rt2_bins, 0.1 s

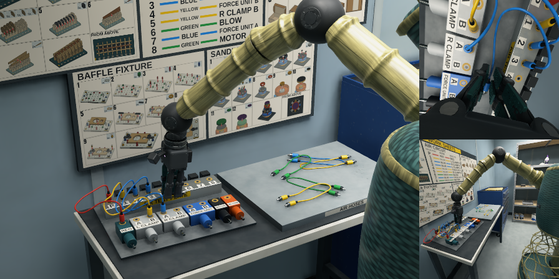R 865 53 84, 10 6 -99, 96 -28 8, 12. Base. Camera -415 922 931, 72 -57 -41, -63 -78 -2

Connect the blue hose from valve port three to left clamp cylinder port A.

0 127 130 133 138 120 121 255 128 128 128
